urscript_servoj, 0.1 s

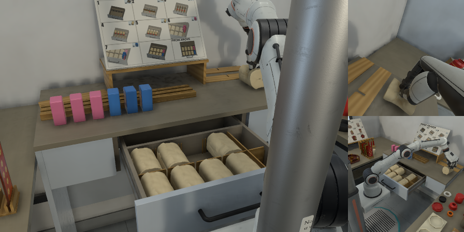R joints 22 53 37 -56 81 55, 795 -399 216, 18 0 -98, 0 -100 0, 0, tips 21 45 176, 31 60 174, 9 72 180, -14 61 79, -31 59 72. Torso joints 390. Base. Camera -231 335 583, 85 -30 -44, -34 -94 -1
servoj([0.3788, 0.9312, 0.6485, -0.9819, 1.4224, 0.9613])
rq_move(255)
set_thumb([0.021, 0.045, 0.176])
set_index([0.031, 0.060, 0.174])
set_middle([0.009, 0.072, 0.180])
set_ring([-0.014, 0.061, 0.079])
set_little([-0.031, 0.059, 0.072])
set_torso([0.390])
set_base([0.000, 0.000, 0.0000])

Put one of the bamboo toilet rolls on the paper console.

servoj([0.3856, 0.9407, 0.6365, -0.9804, 1.4207, 0.9551])
set_thumb([0.022, 0.055, 0.174])
set_index([0.032, 0.065, 0.176])
set_middle([0.008, 0.065, 0.176])
set_little([-0.030, 0.059, 0.073])
